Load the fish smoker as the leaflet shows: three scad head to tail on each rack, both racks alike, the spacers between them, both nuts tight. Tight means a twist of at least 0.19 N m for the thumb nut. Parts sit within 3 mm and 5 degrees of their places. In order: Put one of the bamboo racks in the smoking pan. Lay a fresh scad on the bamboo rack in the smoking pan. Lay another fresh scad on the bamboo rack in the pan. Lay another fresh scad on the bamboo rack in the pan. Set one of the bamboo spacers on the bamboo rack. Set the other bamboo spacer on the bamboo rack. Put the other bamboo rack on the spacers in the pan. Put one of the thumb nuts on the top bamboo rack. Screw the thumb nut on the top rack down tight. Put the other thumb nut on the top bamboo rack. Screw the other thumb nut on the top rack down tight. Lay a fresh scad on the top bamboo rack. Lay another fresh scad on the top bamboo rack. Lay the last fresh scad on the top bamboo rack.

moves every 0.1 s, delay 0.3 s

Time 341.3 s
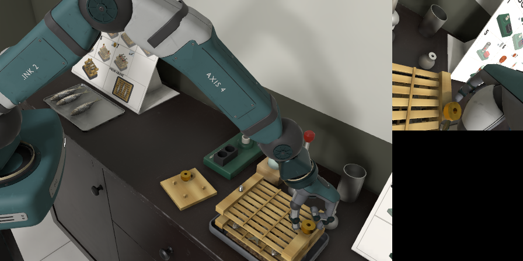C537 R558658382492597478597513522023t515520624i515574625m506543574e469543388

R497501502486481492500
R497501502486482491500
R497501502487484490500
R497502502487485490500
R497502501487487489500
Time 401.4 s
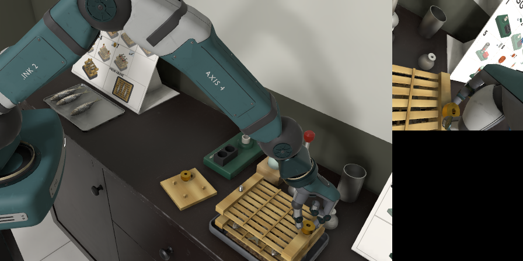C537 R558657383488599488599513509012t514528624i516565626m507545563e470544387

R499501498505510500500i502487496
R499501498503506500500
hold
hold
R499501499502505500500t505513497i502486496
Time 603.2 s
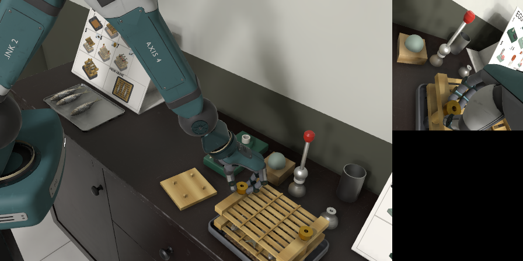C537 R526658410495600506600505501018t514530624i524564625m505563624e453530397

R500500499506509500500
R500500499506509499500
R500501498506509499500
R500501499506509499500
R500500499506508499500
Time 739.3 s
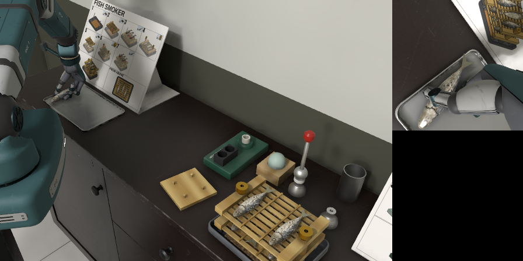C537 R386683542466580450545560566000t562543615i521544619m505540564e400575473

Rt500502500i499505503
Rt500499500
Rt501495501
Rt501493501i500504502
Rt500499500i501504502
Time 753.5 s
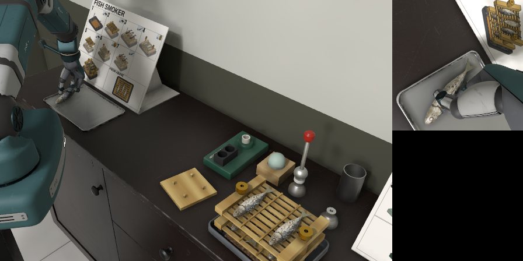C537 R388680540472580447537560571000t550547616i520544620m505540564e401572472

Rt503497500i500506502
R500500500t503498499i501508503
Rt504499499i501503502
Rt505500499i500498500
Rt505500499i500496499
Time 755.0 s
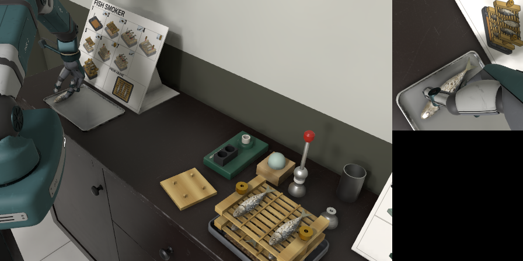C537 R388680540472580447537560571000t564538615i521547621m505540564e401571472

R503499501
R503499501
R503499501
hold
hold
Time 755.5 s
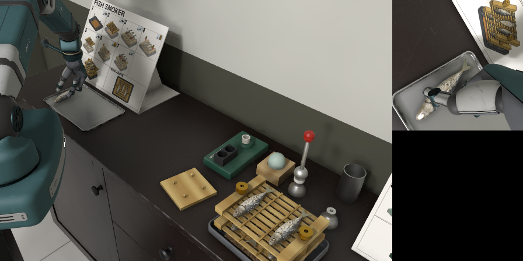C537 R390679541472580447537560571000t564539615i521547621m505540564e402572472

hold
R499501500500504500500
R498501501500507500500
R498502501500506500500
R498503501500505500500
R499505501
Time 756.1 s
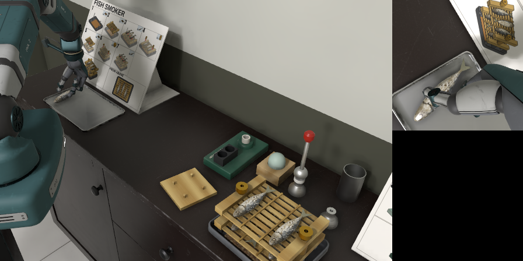C537 R390680542470580448540560569000t564539615i521547621m505540564e402572473

R500505500
R500504500
R500504499
hold
R500501500
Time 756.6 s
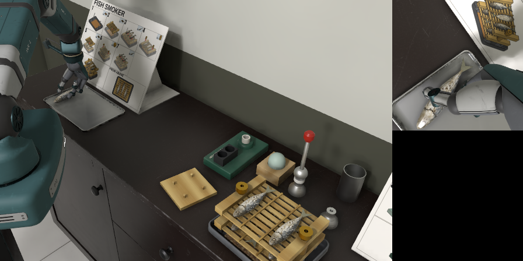C537 R389682542467580449544560567000t564539615i521547621m505540564e402574473

R500500500
Ri500500501
Rt486506503
Rt480507504i499501501
Rt481507504
Rt481506503
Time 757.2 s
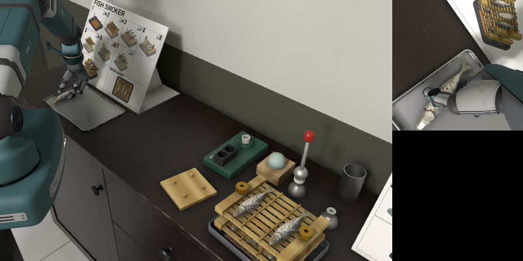C537 R389683542467580449544560567000t564539615i521547621m505540564e402574473

Rt484507502
Rt487507501i502499499
Rt489508500i502499498
Rt491511498
Rt492515496i501497497
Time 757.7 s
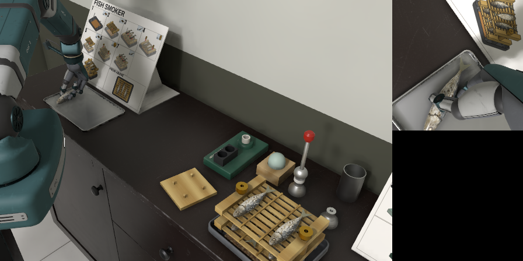C537 R389682542467580450544560567000t551540620i519549622m505540564e401574473

hold
hold
hold
hold
R500502500
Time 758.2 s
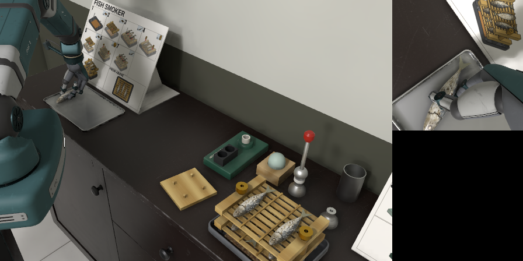C537 R389682542467580450544560567000t554542617i522549620m505540564e402574473

R500503500
R500503499
R500503499
R500504499
hold
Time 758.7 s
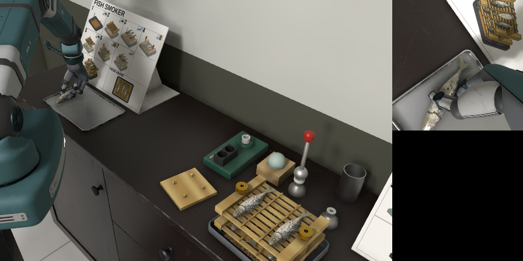C537 R389683542467580450544560567000t555542617i522548620m505540564e402574473

hold
R500502499
R500501499
R500500499
R501499500
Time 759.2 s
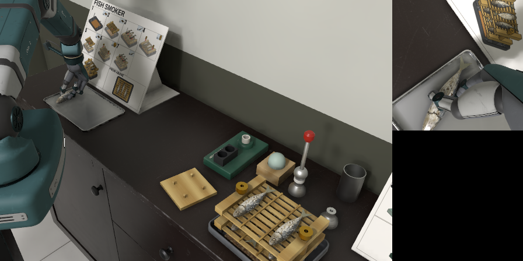C537 R389683542467580450544560567000t555542617i522548619m505540564e402574473

R501498500
R500497499
R500497499
R500497499
R500497500
R500497500
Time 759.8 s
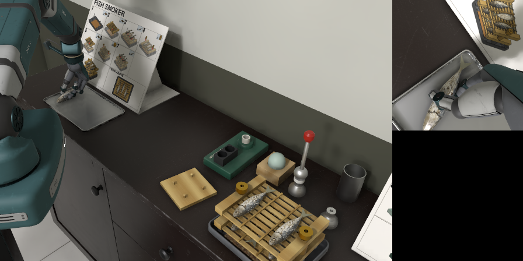C537 R389682542467580449544560567000t555543617i522549620m505540564e402574473

hold
hold
hold
R501498498500501500500
R501496497500502500500
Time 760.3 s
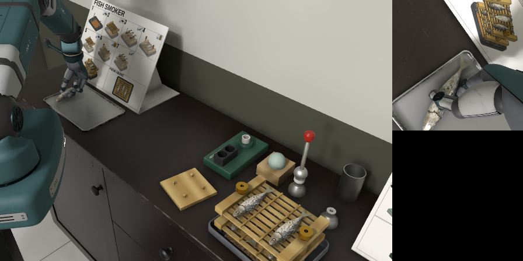C537 R389681542467580449544560567000t555543617i522549620m505540564e402573473

R501495496500503500500
R501495495500503500500
R501495494500503500500
R501494495500503500500
R501495496500503500500
R501495497500503500500
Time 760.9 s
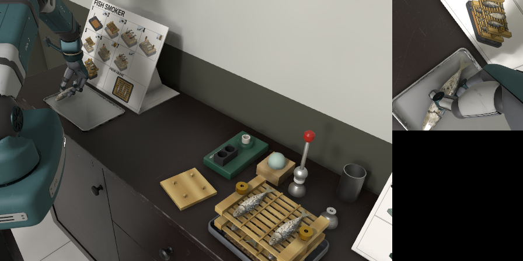C537 R390679540465580451547560565000t555543617i522549620m505540564e402569471

hold
hold
hold
R503498497500501500500
R507495494500503500500
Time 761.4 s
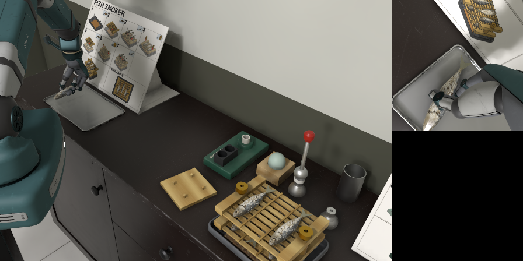C537 R390677538463580453550560562000t555543617i522549620m505540564e402566470

R511492491500504500500
R514490488500505500500
R518487484500508500500
R521485480500510500500
R523484479500511500500
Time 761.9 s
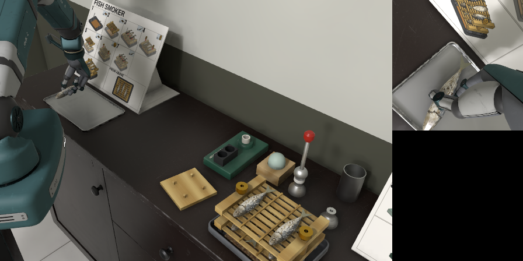C537 R394674536460580454553560560000t555543617i522549620m505540564e405561468

R525484478499511500500
R526486480499512500500
R525488481499513500500
R525489482499514500500
R525490483499514500500
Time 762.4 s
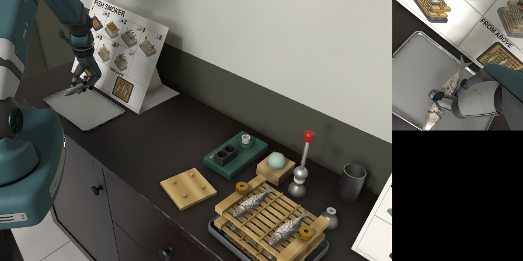C537 R406666525452580463564560548000t555543617i522549620m505540564e411548459

R525490483499514500500
R525489482499515500500
R526489481500515500500
R527489481500515500500
R527489482499516500500
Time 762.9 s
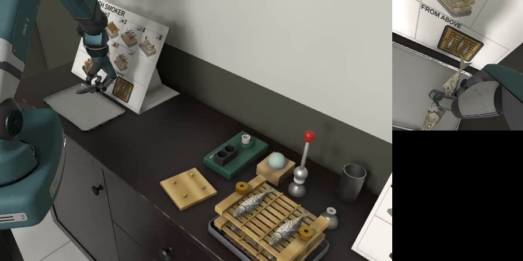C537 R420660516444580477574561529000t555543617i522549620m505540564e418540451

R526490483499516500500
R526490481499516500500
R527490480499516500500
R526491481499516500500
R525492480499516500500
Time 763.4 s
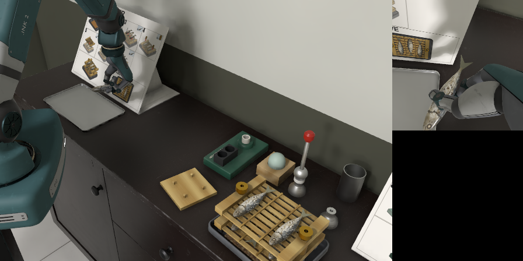C537 R434654507440579495579561505000t555543617i522549620m505540564e424534442

R524494480499517500500
R523496479499517500500
R523496479499517500500
R524494479499517500500
R525494478499517500500
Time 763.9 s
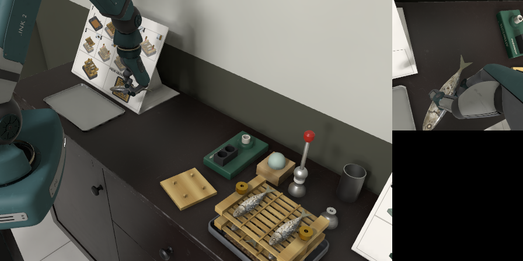C537 R449650497441579513576561478000t555543617i522549620m505540564e428530434

R525495479499517500500
R526495480499517500500
R526496480499517501500
R526496480498518501500
R526495481499518500500
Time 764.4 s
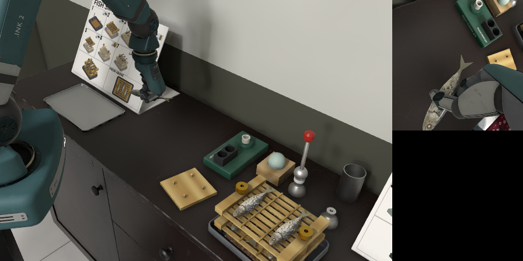C537 R463647485448580531565560454000t555543617i522549620m505540564e432527427

R526495482499517500500
R526495481499518500500
R526496480499518500500
R525496480499517500500
R522498479499517500500
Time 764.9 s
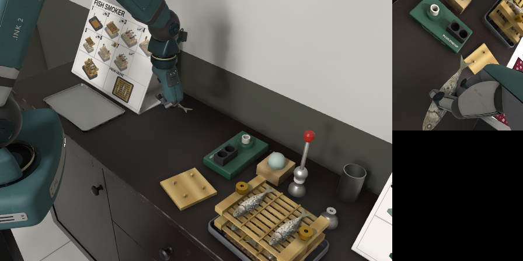C537 R479645475460580545545559433000t555543617i522549620m505540564e437526421

R519500477499517500500
R518501476499517500500
R518501476499518501500
R518500477498518501500
R518499478499517500500
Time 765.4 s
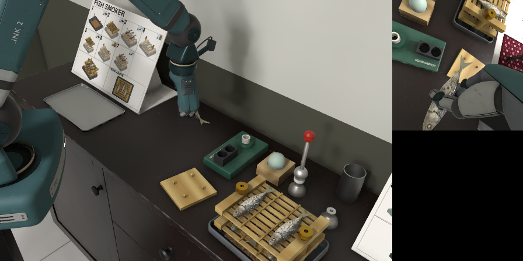C537 R492644463477581554520558421000t555543617i522549620m505540564e441526416

R519499478499516500500
R519499477499517500500
R519500478499517500500
R519501478499516501500
R519500478499516501500
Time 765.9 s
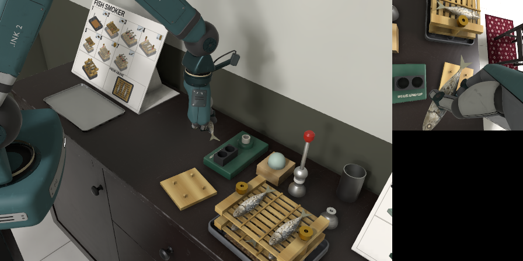C537 R504644450495582557492556418000t555543617i522549620m505540564e445527412

R519499477499516500500
R518499477499516500500
R517500478499516500500
R518501479499515501500
R519502478499515501500
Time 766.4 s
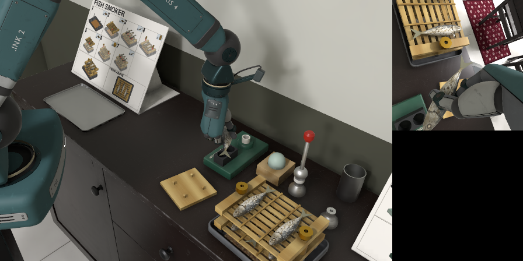C537 R515643437512584554467554423000t555543617i522549620m505540564e450529408

R519503475499515500500
R519504473499514500500
R520505473499514501500
R520506473499514500500
R519507473499513500500
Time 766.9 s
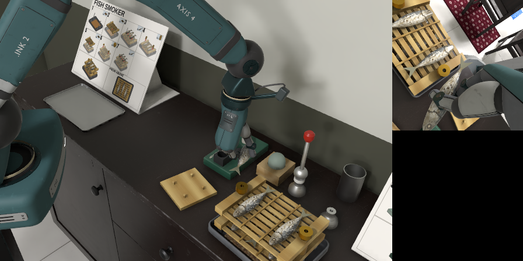C537 R526645423526585546445552434000t555543617i522549620m505540564e457533403

R518507473499513500500
R517511476499512501500
R514516480499510501500
R509518486499507500500
R505516492
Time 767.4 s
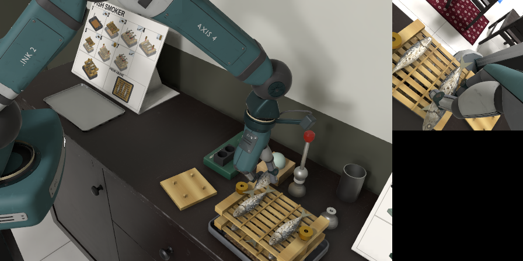C537 R538648408535586537430550449000t555543617i522549620m505540564e465539398

R503513496500502499500
R502510498
R501507499500501500500
R501504499
hold
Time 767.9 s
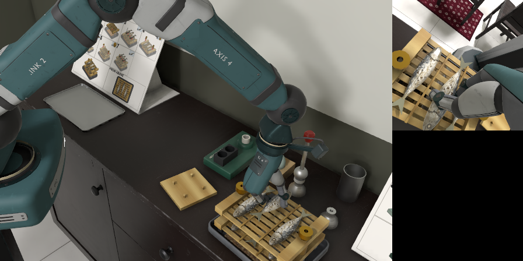C537 R542657401538587532425550456000t555543617i522549620m505540564e470544396

R500500500
hold
hold
R499501500
R499502500500500499500
R499503501500501498500
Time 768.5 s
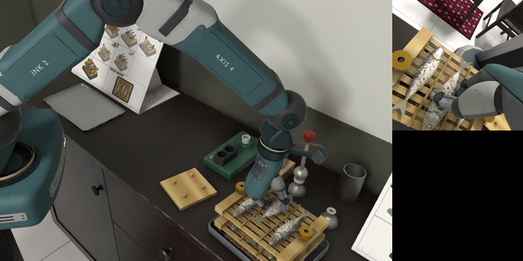C537 R542659401538587532425549456000t555543617i522549620m505540564e471545396

R498504501
R498504501
R499504501500500499500
R499504501
R499504500
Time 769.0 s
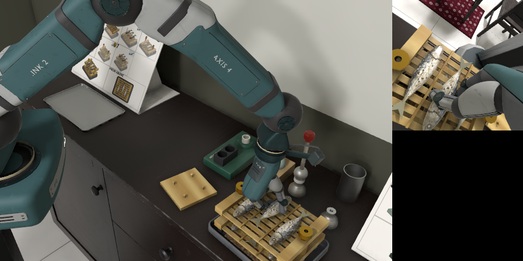C537 R542660401540586532425551457000t555543617i522549620m505540564e471545396

R500504500
R501503500
hold
R500501500
hold
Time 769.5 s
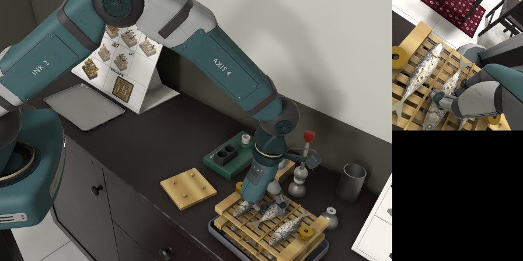C537 R541662402541586532426552457000t555543617i522549620m505540564e471546396

hold
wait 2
R500501499
hold
hold
R500501499
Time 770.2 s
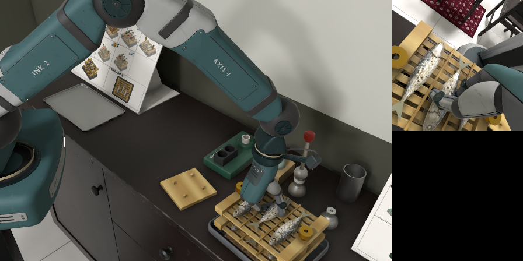C537 R541663402541585532426552457000t555543617i522549620m505540564e471546396

hold
R500501500
hold
hold
Rt513481499i498494499
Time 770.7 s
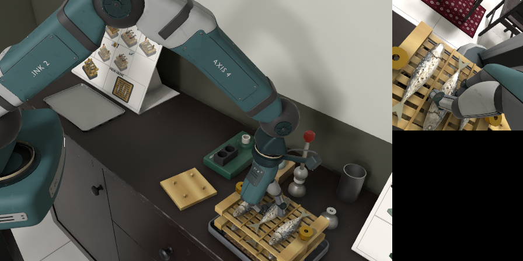C537 R541663401541585532426552457000t555543617i522548620m505540564e471546396

Rt511471501i498493499
Rt511468500i498493499
Rt512489496i500500502
Rt504512497i500504502
Rt497519500i501506502
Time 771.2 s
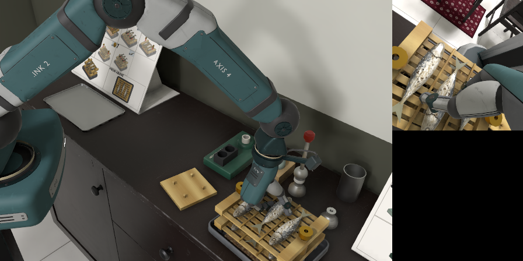C537 R541663401541586532426551457007t565519618i520542619m505540564e472546396

Rt492515502
Rt492510502
Rt495507501
Rt497505500
hold
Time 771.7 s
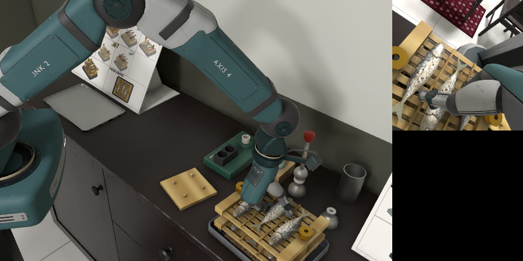C537 R541663401541586532426551457000t564533617i520546621m505540564e472546396

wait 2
Rt493499503
hold
Rt494500502
Rt495498501
Rt501494500
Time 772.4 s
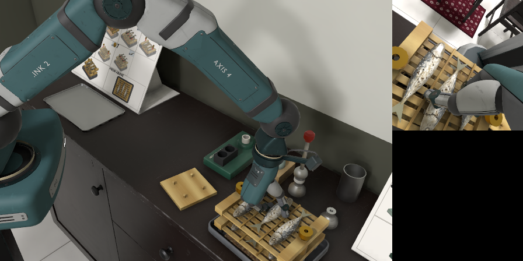C537 R541663401541586532426551457000t558538619i521547621m505540564e472546396

Rt502492499
Rt501497499
Rt500503499
Rt497506501
hold
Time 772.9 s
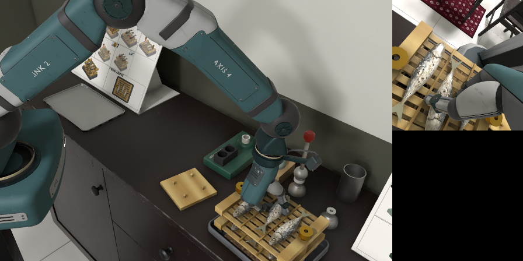C537 R541663401541586532426551457000t556531619i521548621m505540564e472546396

Rt496505501
Rt497507500
Rt499509499
R499500500500501501500t499511498i500499500
R499500500500502503500t499510498
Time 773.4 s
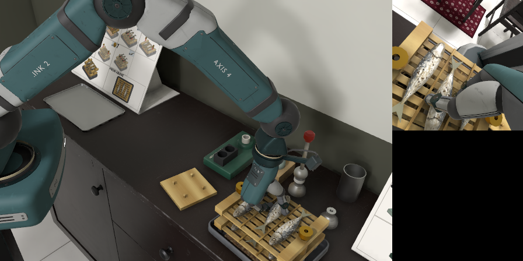C537 R541663401541585532426552457000t555535620i521548621m505540564e472546396

R499500500499503503500t499507498
R499500500499504502500t500501498
R498500500499504502500
R498501500499504502500
R498500500499505501500t495493504i500501500
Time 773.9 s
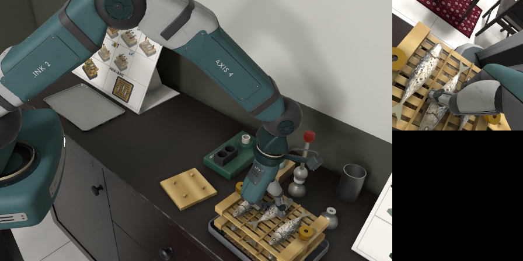C537 R541663401539587530423549459000t557543618i521547621m505540564e472546397

R498500500499505500500t495490505i500502500
R497500500499504501500t497491504i500504501
R497499500499503501500t501496500i500505501
R498499501t500503499
Rt500505498i500504502
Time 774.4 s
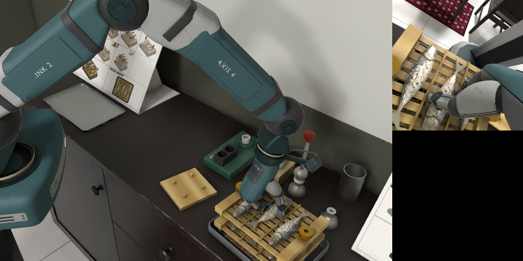C537 R541663401540588525419547465000t555535620i521547621m505540564e473547397

Rt499509498i500502502
Rt499511497i499498501
Ri499496500
Rt499507498i499494499
Rt500502500i500493497
